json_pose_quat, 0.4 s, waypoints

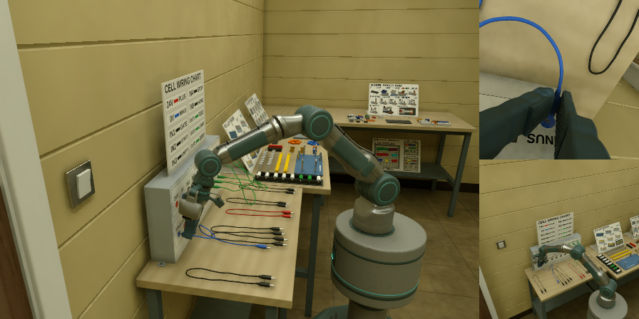R 613 457 91, 22 21 -95, -15 97 17, 8. Base. Camera 125 1365 716, 30 -89 -34, -95 -32 0
{"arm": {"position": [0.613, 0.457, 0.091], "rotation": [0.117, -0.067, 0.986, 0.096], "gripper": 0.008}, "base": [0.000, 0.000, 0.000]}

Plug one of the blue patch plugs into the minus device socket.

{"arm": {"position": [0.621, 0.457, 0.090], "rotation": [0.118, -0.067, 0.986, 0.097], "gripper": 0.007}}
